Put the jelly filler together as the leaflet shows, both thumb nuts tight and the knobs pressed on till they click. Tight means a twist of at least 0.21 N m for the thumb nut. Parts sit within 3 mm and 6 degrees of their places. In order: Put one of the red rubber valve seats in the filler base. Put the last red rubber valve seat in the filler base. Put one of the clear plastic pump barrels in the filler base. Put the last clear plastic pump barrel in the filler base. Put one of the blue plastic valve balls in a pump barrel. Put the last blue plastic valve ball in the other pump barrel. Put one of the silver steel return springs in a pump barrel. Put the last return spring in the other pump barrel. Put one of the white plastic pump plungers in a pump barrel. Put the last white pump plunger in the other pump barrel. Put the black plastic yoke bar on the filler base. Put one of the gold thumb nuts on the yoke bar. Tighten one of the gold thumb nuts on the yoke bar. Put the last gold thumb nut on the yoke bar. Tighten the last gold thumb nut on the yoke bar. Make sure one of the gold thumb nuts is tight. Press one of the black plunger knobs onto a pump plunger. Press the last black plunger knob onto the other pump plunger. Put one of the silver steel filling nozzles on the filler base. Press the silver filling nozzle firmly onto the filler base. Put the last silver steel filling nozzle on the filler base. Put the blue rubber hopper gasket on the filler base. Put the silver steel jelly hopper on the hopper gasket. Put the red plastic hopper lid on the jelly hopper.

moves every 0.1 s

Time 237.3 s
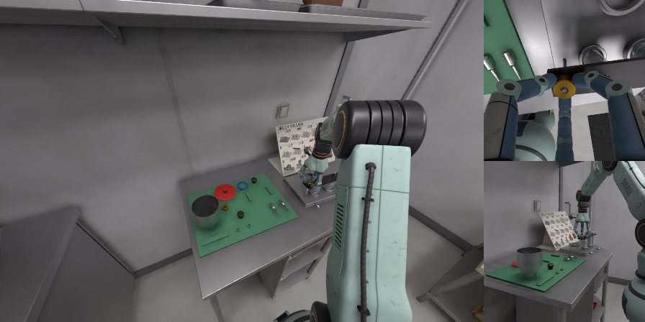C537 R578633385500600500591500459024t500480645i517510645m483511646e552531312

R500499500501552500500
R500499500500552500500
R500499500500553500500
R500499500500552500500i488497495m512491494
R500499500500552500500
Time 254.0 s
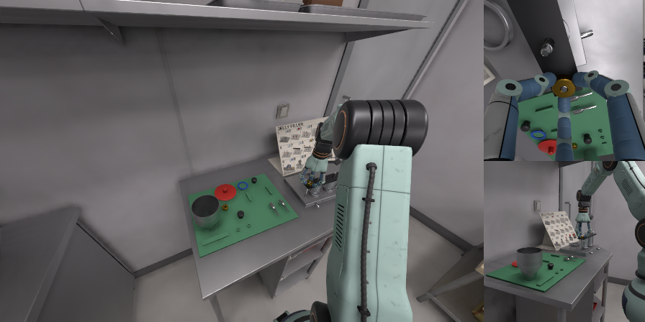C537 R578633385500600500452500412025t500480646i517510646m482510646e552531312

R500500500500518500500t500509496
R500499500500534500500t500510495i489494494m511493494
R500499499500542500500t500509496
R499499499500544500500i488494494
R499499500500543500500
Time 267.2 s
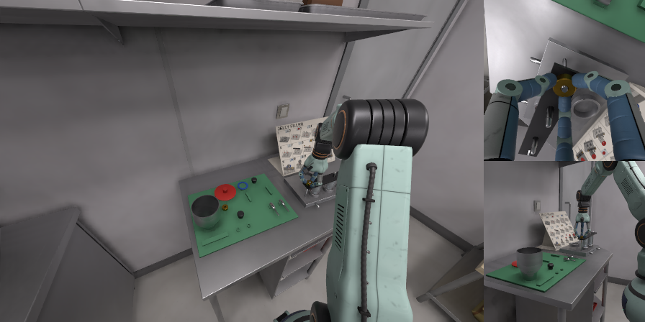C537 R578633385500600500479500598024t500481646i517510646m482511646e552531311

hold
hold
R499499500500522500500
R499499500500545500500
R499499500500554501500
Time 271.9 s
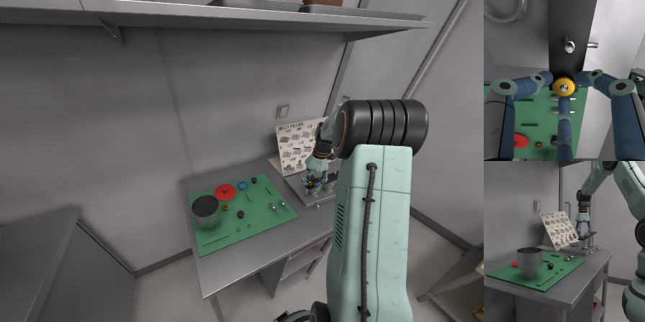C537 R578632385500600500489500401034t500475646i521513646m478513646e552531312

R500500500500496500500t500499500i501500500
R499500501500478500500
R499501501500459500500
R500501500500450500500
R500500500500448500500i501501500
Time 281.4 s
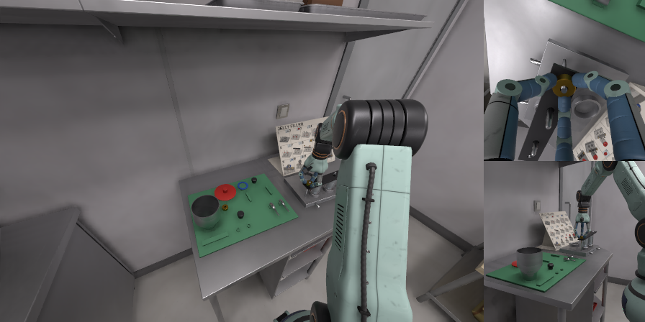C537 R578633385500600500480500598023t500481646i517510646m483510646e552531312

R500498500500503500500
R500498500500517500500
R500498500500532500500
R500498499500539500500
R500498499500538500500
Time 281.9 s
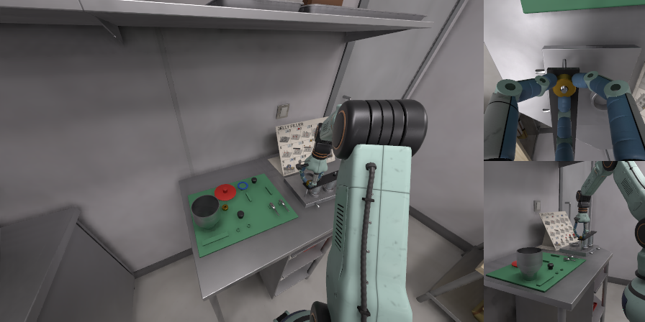C537 R578633385500600500527500596023t500481646i517510646m483510646e552531312

R500497499500523500500
R500497499500508500500
hold
hold
R500498499500517500500
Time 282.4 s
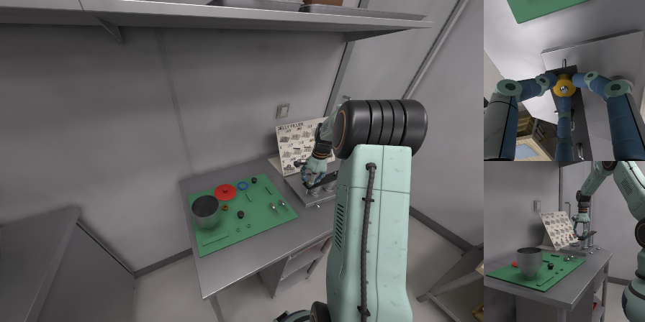C537 R578633385500600500542500591023t500481646i517510646m483510646e552531312

R500498500500534500500
R500498500500540500500
R500498500500537500500
R500498499500524500500
hold
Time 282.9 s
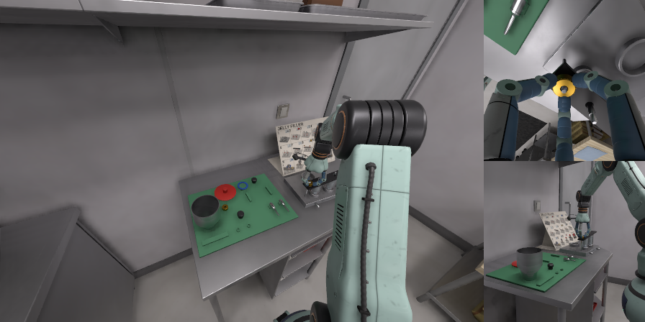C537 R578633385500600500585500552023t500481646i517510646m483510646e552531312

hold
hold
R499498500500517500500
R499498500500534500500
R500498500500540500500
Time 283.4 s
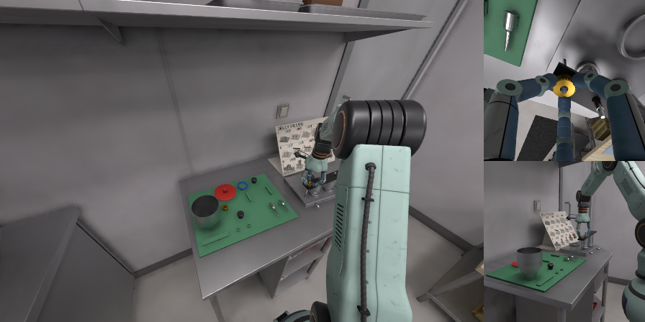C537 R578633386500600500597500523023t500481646i517510646m482510646e552531312

R500498500500538500500
R500497500500524500500
hold
R499498499
Ri486493492m515491491
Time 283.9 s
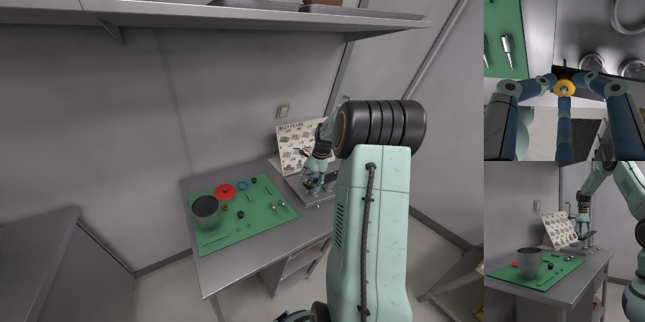C537 R578633385500600500600500494023t500481646i517510646m482510646e552531312

R499498500500503500500
R499498500500517500500
R500498500500532500500
R500498500500539500500i484492492m515490491
R500497500500537500500
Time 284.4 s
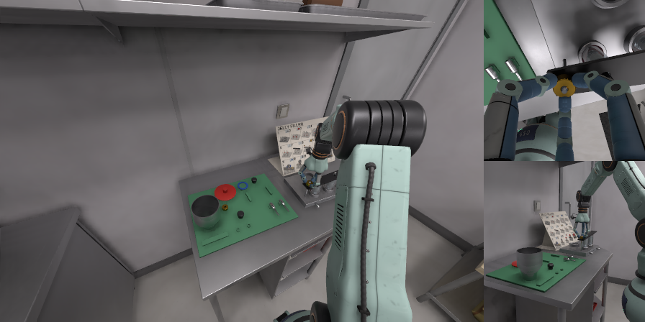C537 R578633386500600500586500449023t500481646i517510646m483511646e552532312

R499497500500523500500
hold
hold
R499498500500500500500
hold
R499497500500502500500
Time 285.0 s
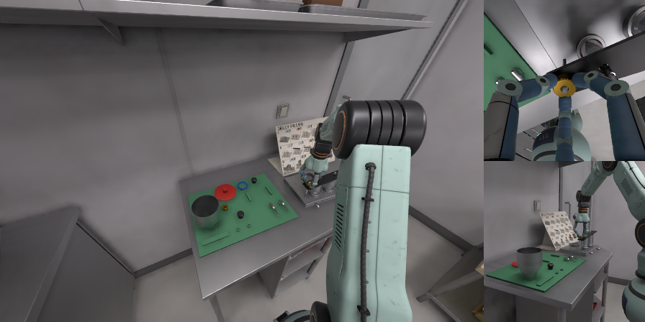C537 R578633386500600500578500437023t500481646i517510646m483511646e552532312

R500498500500514500500
R500498500500526500500
R500498499500532500500
R500498499500531500500
R499498500500519500500
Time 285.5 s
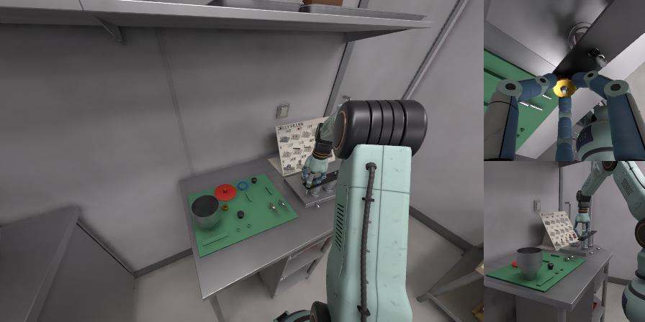C537 R578633385500600500541500409023t500481646i517510646m483511646e552531312

R499498500500507500500
hold
Ri484493492m514489491
R500498500500502500500
R500498500500514500500
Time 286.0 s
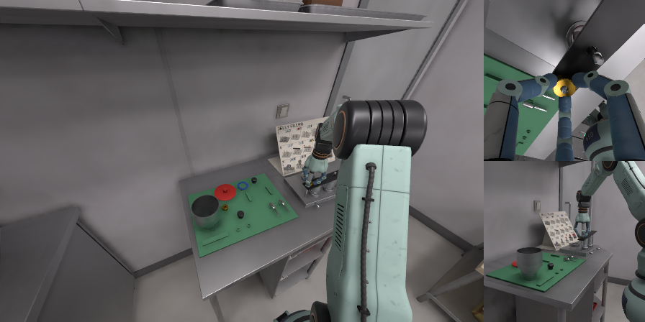C537 R578633385500600500534500406023t500481646i517510646m483511646e552531312

R500498500500526500500
R500498500500532500500
R500498500500531500500
R499498500500520500500
hold
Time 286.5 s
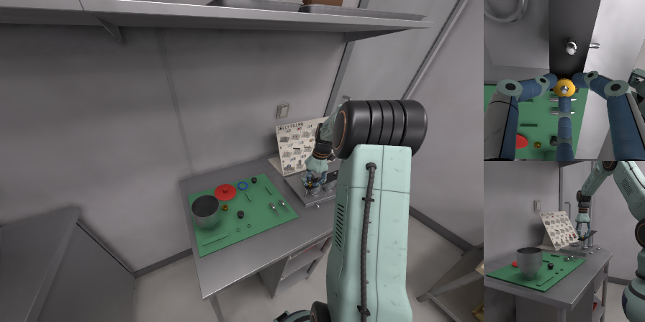C537 R578633385500600500489500401023t500481646i517510646m483511646e552531312

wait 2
Rt500505498i492497496m507494496
Rt500499500i499500500m501500500
Rt500498500i502501500m498501500
Rt500496500i503502500m496502500
hold
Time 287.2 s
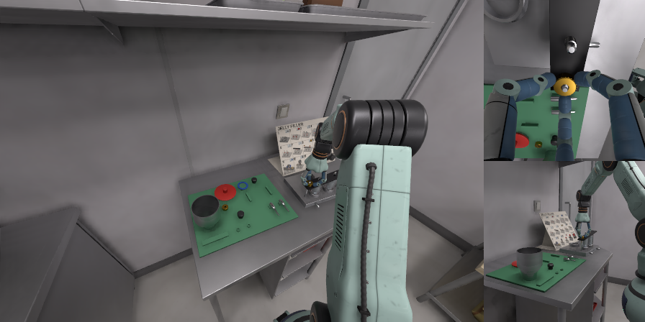C537 R578633386500600500489500401030t500478646i520512647m480512646e552531312

Rm498501500
Ri502501500
Rt500498500m499500500
R500500499500488500500
R500500500500467500500t500498501m498500501
R500500500500453500500t500498501i501500500
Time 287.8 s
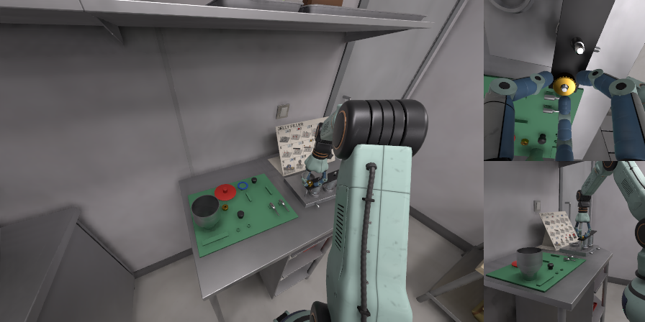C537 R578633385500600500512500401035t500475646i522513647m478513646e552531312

R500500500500449500500
R500500500500449500500
R500500500500448500500
R500500500500448500500
R500500501500447500500
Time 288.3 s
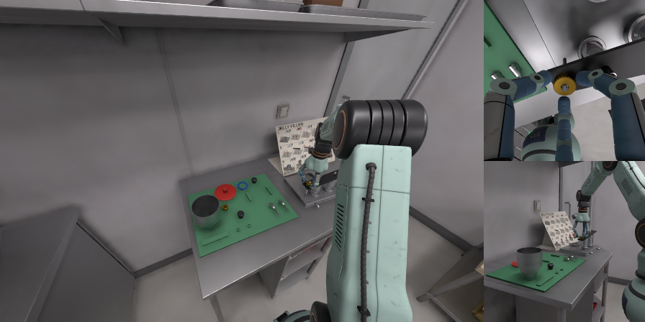C537 R578632385500600500589500454036t500474647i522513646m477513647e552531312

R500501501500448500500
R499500500500449500500
R499500499500448500500
R500500499500448500500
R500500500500449500500
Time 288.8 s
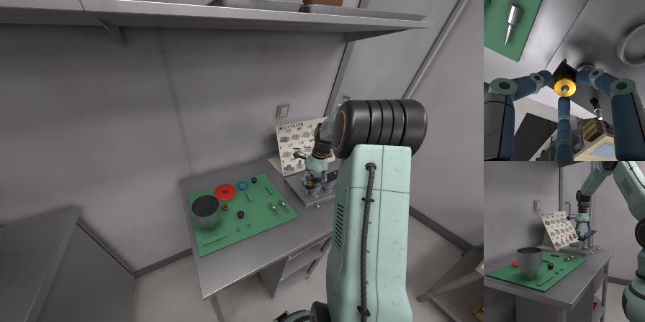C537 R578633385500600500588500548037t500474647i523513646m477513647e552531312

R500500500500447500500
R500500500500448500500
R500500500500449500500
R500500499499448500500
R500500499499447500500
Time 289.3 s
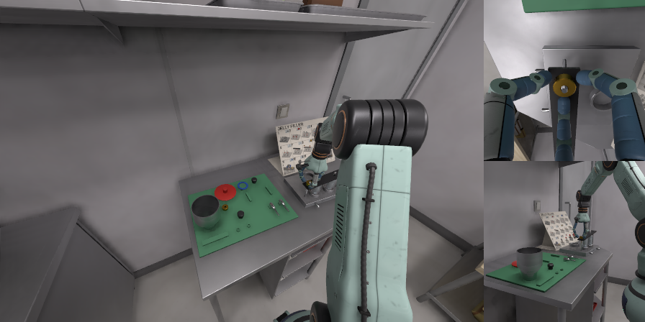C537 R578633385500600500508500600036t500474647i523513646m477512647e552531312

R501500500500448500500m500501500
R501500500500448500500
R500500500500448500500
R500500500500447500500
R501500500500448500500
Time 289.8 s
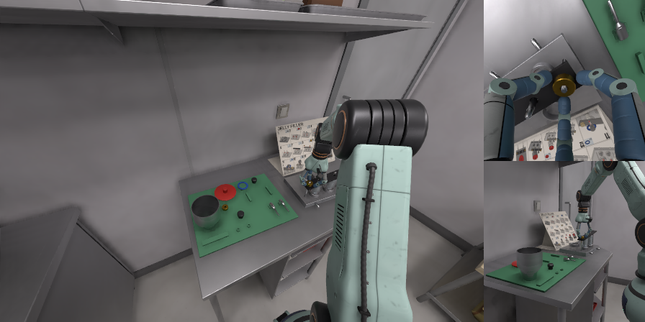C537 R578633385500600500422500562037t500474647i523513646m477513647e552531312

R501500500500448500500
R500500500500448500500
R500500500500448500500
R500500500500448500500
R500500500500448500500
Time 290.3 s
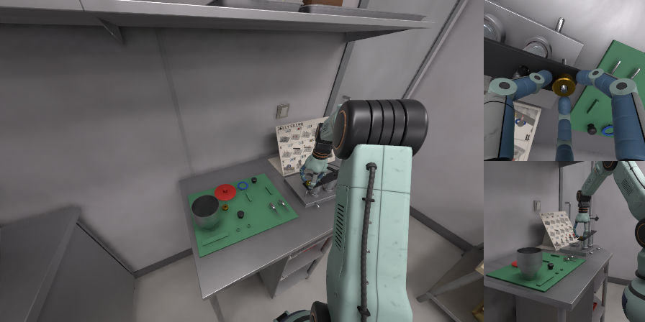C537 R578633385500600500405500469037t500474647i523513646m477513647e552531312

R500500501500448500500
R500500501500448500500
R500500500500460500500
R500500500500480500500
hold
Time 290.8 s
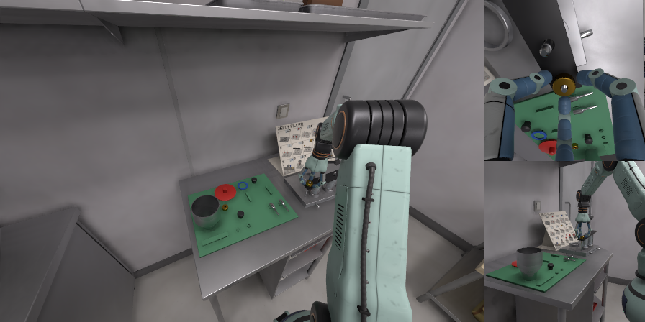C537 R578633385500600500453500412037t500474647i523513646m477513647e552531312

hold
hold
hold
R500501500
R500502500
hold
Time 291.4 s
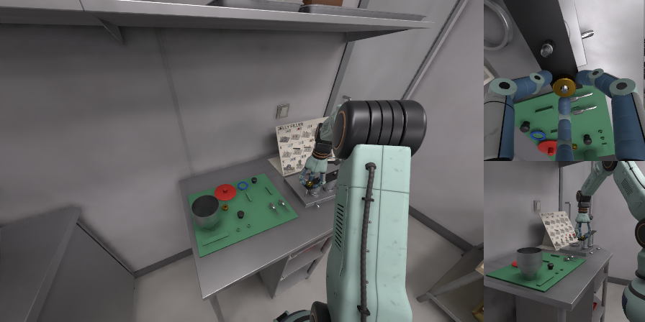C537 R578633385500600500453500412036t500474647i523513646m477513647e552532312

hold
Rt500505500i496498500m505497500
hold
Rt500505500i496498500
Rt500501499i499499499m502499499
Rt500505498i494497498m507496497
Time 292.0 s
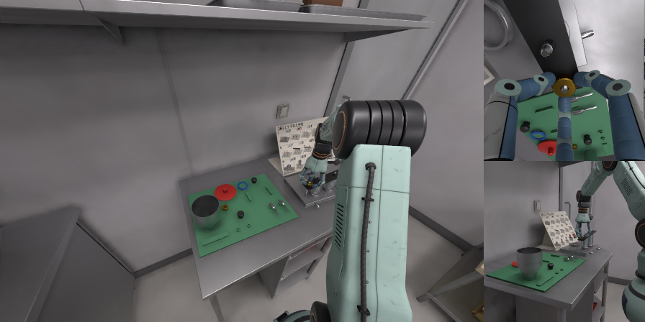C537 R578633385500600500452500412028t500478647i519511646m481511647e552531312

Rt500509496i490494495m511493494
R500500500500503500500t500506498i492496497m509495496
R501500499500515500500t500507497i492495496m510494495
R501500499500528500500t500508496i490494495m512493494
R500500499500535500500t500510496i488494494m513492493
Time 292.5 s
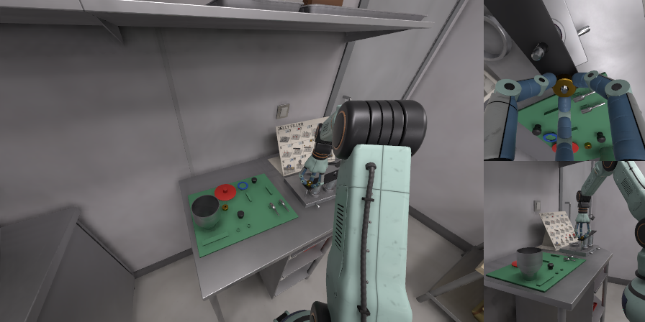C537 R578633385500600500435500424024t500480646i517509645m483510646e553531312

R500500499500537500500t500511495i486493493m515491492
R500500499500537500500t500512495i484492492m517490491
R500500499500534500500t500513494i483491491m517490490
R500500499500522500500
hold
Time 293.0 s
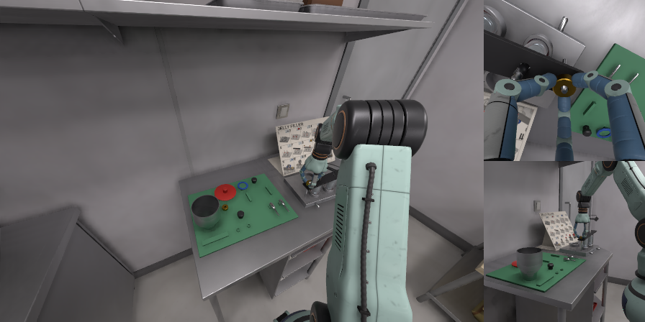C537 R578633385500600500403500474023t500480645i517509645m483510646e552531312

hold
hold
R500499499500515500500
R500499499500531500500
R500499499500536500500
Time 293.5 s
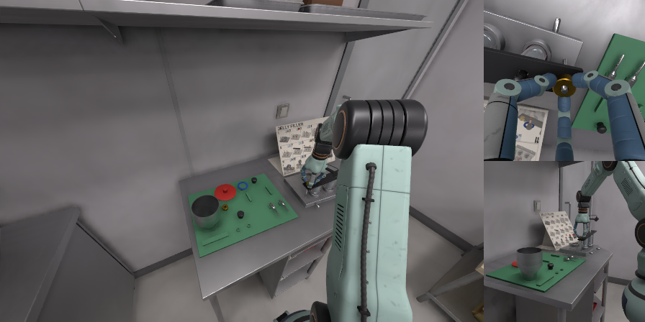C537 R578633385500600500400500497023t500480645i517509645m483510646e552531312

R500499499500536500500
R500499499500537500500
R499499499500534500500
R499499499500522500500
hold
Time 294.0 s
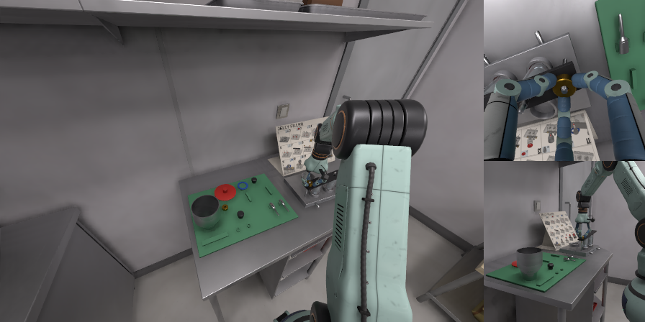C537 R578634385501600500415500553023t500480645i517509645m483510646e552531312

hold
hold
R499499499500515500500
R499499499500530500500
R499499499500536501500
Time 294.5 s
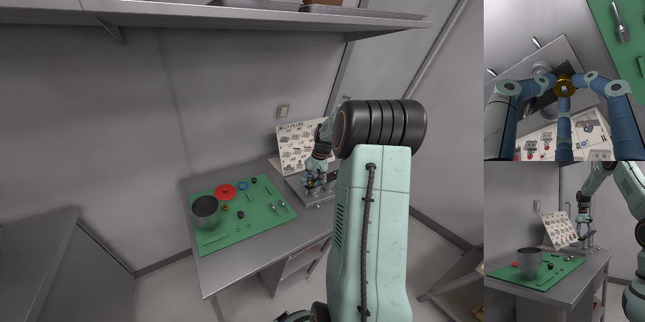C537 R578634385501600500429500571023t500480645i517509645m483510646e552531312

R499499499500537501500
R499499499500536500500
R499499499500533500500
R499499499500521500500
R500499500500508500500i482496492m515485491
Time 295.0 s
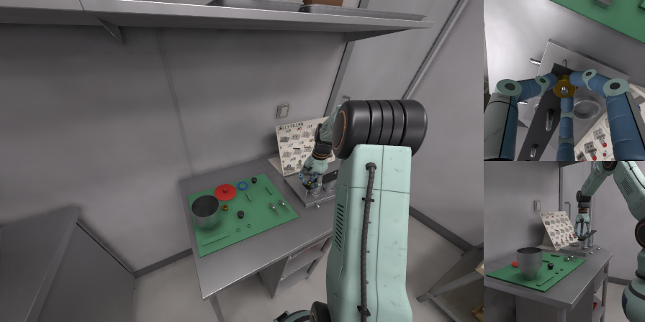C537 R578634385500600500480500598022t500481645i518506645m485514646e552531312

hold
Ri481498491m514483490
hold
Ri481499491m513482490
hold
Ri480500491m513481490
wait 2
R500498500500516500500i480501491m513480490
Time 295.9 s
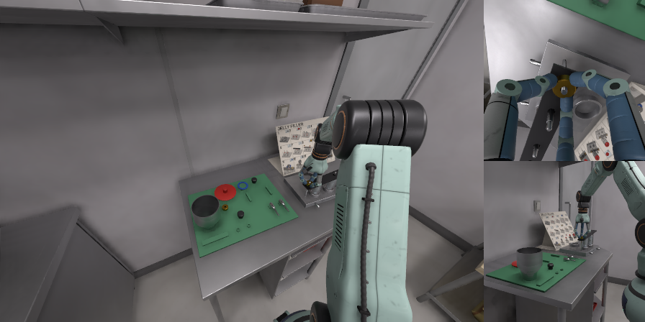C537 R578634385500600500484500599022t500481645i517506645m484513646e552531312

R500498500500531500500
R500499500500536500500i479503491m511479490
R501499500500537500500t500511495i480505492m510477490
R501499500500538500500i480508493m508475490
R502498500500536500500
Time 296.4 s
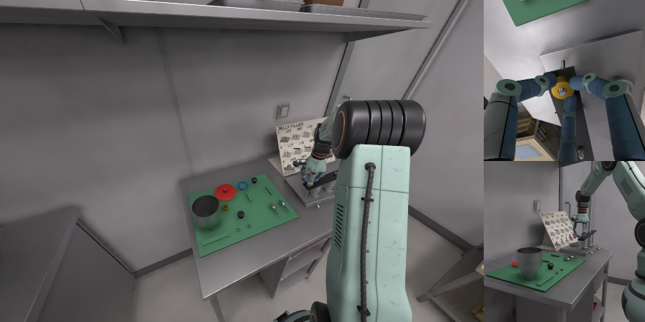C537 R577633386500600500548500588021t500481645i512510644m488517645e552531312

R502499498500523500500i487503495
R502499496500509500500i490499495m505475491
Rt500512495i499494499m503477493
Ri500493499m502478493
Rt500509496i499496499m503485495
Rt500503499i499499500m501496499
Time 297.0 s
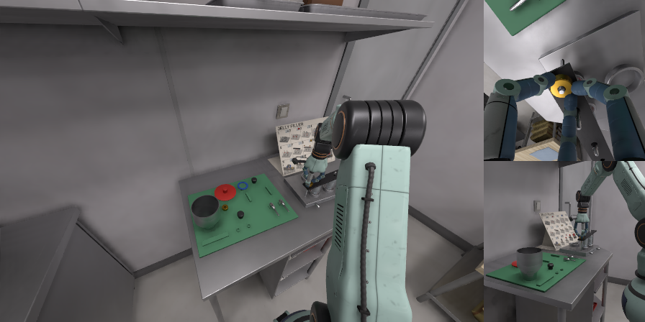C537 R578633386500600500559500581022t500479646i508515643m491516645e552532312

Rt500499500i500501500m499501500
Rt500497500i502502500m496501500
Rt500496500
Ri501500499
Rt500500499
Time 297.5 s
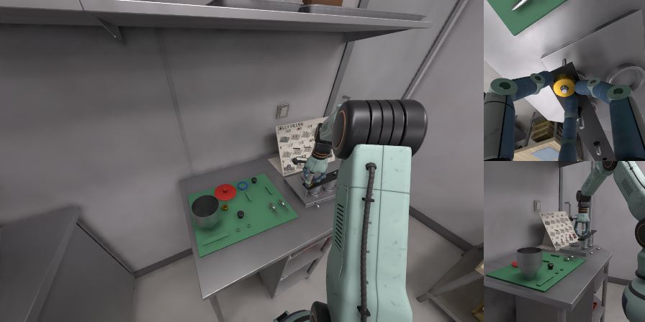C537 R578633385500600500560500580030t500475646i511518643m487519645e552531312

Rt500501500m499498500
hold
Ri499498499
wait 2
Rt500507500i500500501m500488501
hold
Rm500488501
Rt500504500i500500499m501487500
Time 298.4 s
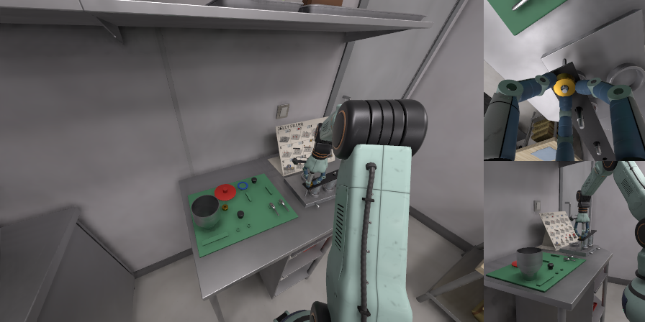C537 R578633385500600500559500580025t500480647i511518644m483512648e552531312

Rt500507500m502486499
Rt500509499i499499498m504485497
hold
Rt500503497i500500501m502501498
Rt500502496m502504498
Rt500501496m502505498
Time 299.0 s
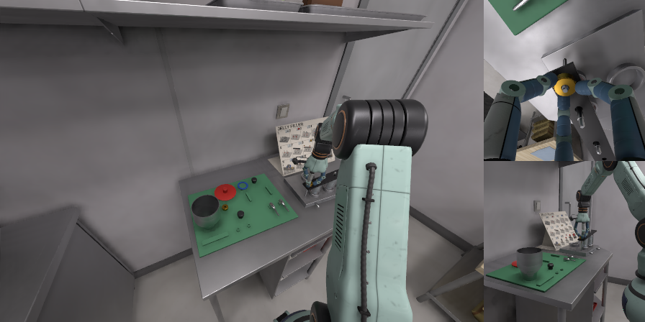C537 R578633385500600500559500580025t500481647i511519643m481510649e552531312

Rt500504495i499499501m504503498
Rt500505496i499498500m507500496
Rt500507498i498497499m509496495
R500500501500502500500
R500500501500509500500t500501503i499499499m502495500
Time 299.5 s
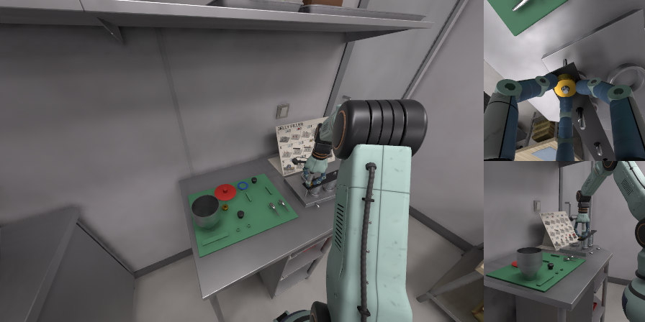C537 R578633385500600500560500580024t500482645i511519644m483513646e552531312

R500500501500515500500t500502503i499499498m504492500
R500500501500511500500t500504503i498498497m502490501
Rt500506501i497499497m502487500
Rt500508498i497499497m504485497
Rt500509494i498499499m505485494
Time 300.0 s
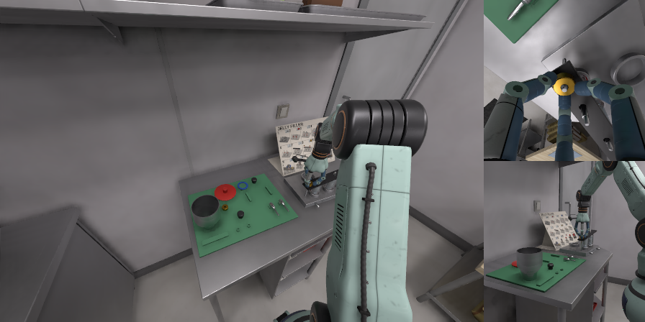C537 R578633385500600500571500570024t500481650i510518641m483511650e552531312

Rt500505496i499500500m504491496
R499501500t500501500i500500501m501498500
Rt500499502i502501501m499501501
Rt500497501i504502501m497502500
Rt500494499i507503501m494503499
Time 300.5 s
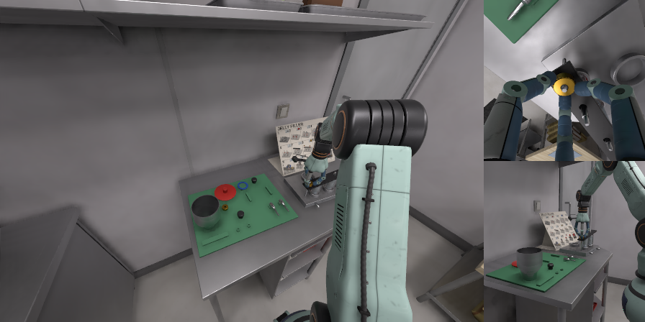C537 R578633385500600500571500570027t500479650i510518642m482512649e552531312

Rt500482497i522506503m484508497
Rt500487497i520503504m485507497
Rt500493498i514500503m487506497
Ri504496502
Rt500502500i498495501m499500500
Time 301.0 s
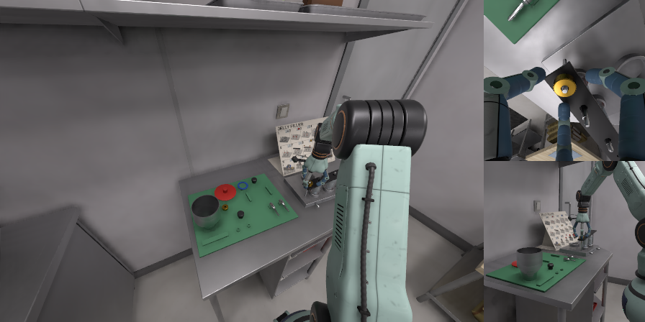C537 R578633385500600500571500570058t500465647i531520646m466519645e552531312

Rm504498501
Rm505497501
Rm505498501
Rm504498500
Rm503499500
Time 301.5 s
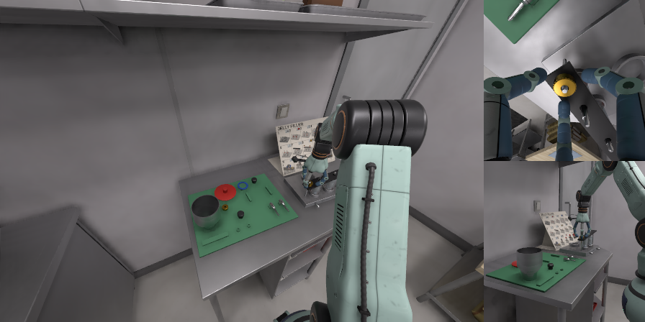C537 R578633385500600500571500570050t500467647i528517646m471517646e552531312

Rm503499500
R500501500m501500500
Rm499500500
hold
Rm498501500
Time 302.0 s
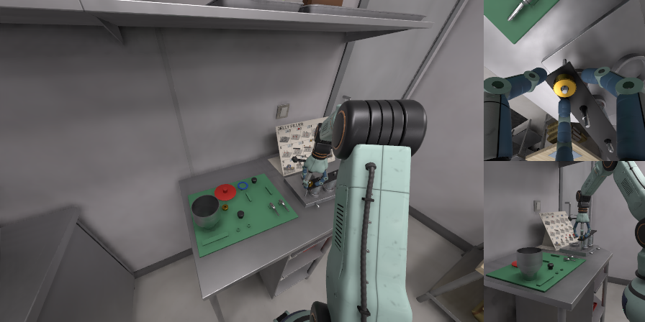C537 R578633385500600500571500570049t500467647i528517646m473516646e552531312

Rt500502499m500500501
Rt500513499i490494500m510495500
hold
R501500500t500511500i490494500m510494500
Rt500502499i496497498m504497498
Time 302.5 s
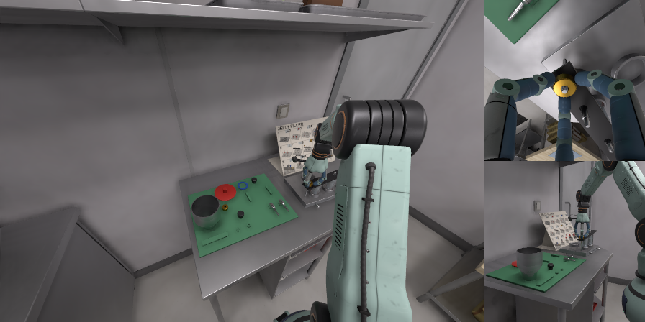C537 R578633385500600500571500570028t500479646i520512647m481512647e552531312

R500500500500487500500t500506498i492495496m509494496
R500500500500467500500t500510495i488493493m513492493
R500500499500454500500i488492494m513493494
R500499499500450500500t500507497i491493495m511495495
R500499499500450500500t500508497i489492495m513494494
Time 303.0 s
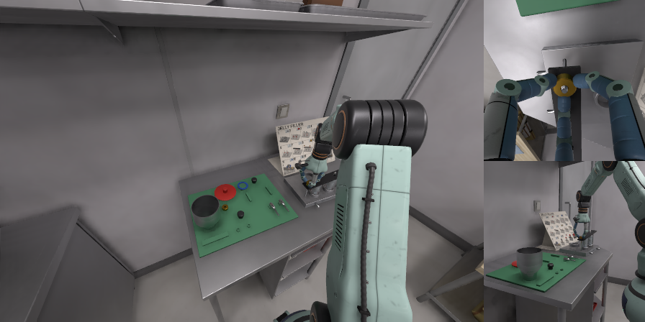C537 R578633385500600500518500598024t500481645i517511645m483510646e552531312

R500499499500450500500t500509496i488490494m514493493
R500499499500449500500t500510496i487490493m515492493
R500499500500450500500
R500499499500449500500
R500499499500449500500
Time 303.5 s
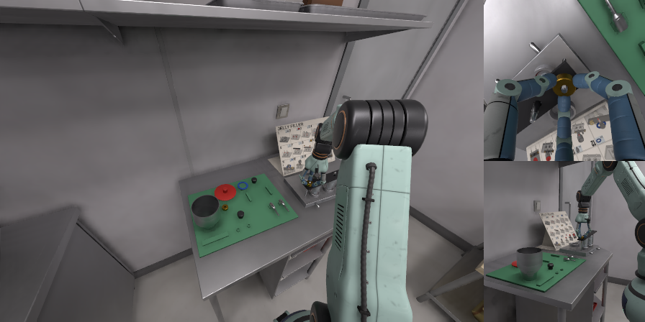C537 R578633385500600500431500572023t500481645i517511645m483510646e552531312

R500499499500449500500
R500499500500450500500
R501499500500449499500
R501499499500449499500
R501499500500450500500
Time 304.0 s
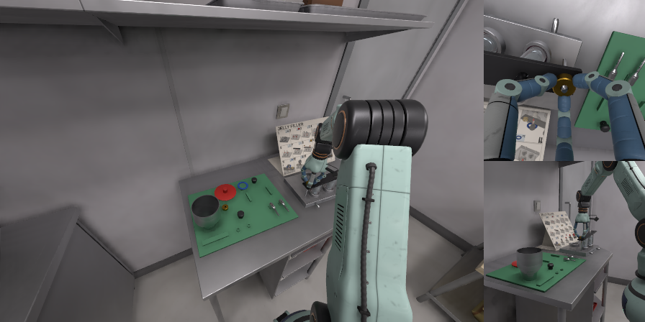C537 R578633385500600500401500485023t500481646i517511645m483510646e552531312

R501499500500450500500i489490493m515493492
R501499500500449500500
R501500500500450500500
R501500500500463500500
R501499500500483500500
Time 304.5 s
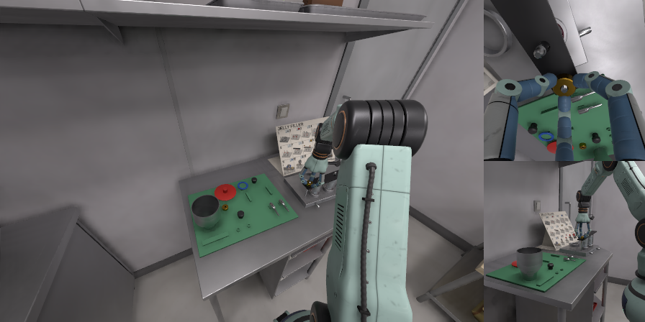C537 R578633385500600500448500415023t500481646i517511645m483510646e552531312

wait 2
Rt500507497i492492496m510495495
Rt500502499i498498499m503498499
Rt500499500i501501500m499501500
Rt500497500i503502500m497502500
Rt500496500
Rt500497500
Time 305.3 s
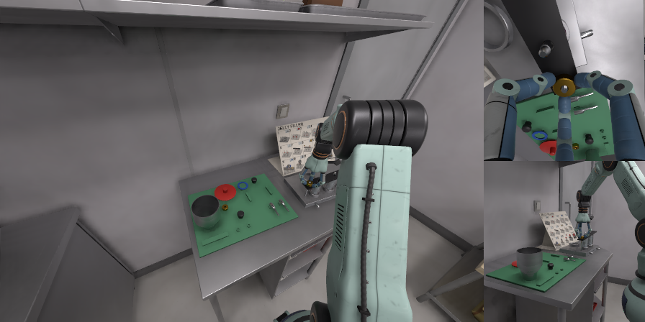C537 R578633385500600500451500413030t500478646i519512646m480512646e552531312

hold
hold
R500500500500505500500t500499500i501500500m498501500
R500500500500524500500t500498501i502500501
R500500500500543500500m498501501
